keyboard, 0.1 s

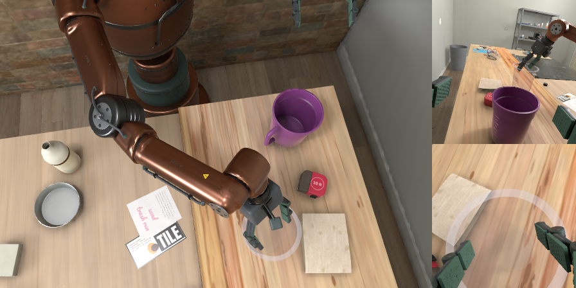R 155 880 88, 32 88 -36, -75 0 -66, 98. L 318 755 648, -5 12 -99, -99 11 7, 138. Camera 1039, 1 94 35, 100 -1 0

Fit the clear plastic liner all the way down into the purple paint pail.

R> z6
